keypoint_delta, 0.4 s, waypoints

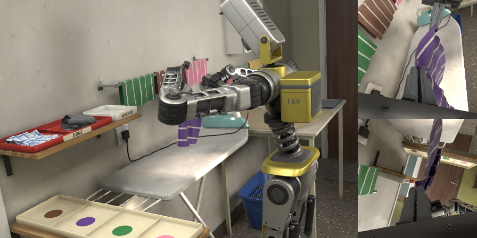R 64 339 1804, -70 35 -62, 71 48 -52, 2. L -24 302 1668, 6 51 86, 70 59 -40, 2. Base. Camera 1513, -2 24 97, 99 10 0

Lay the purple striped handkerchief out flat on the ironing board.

R508428462486545566477549577 L479559500550442517550456512 B500500500
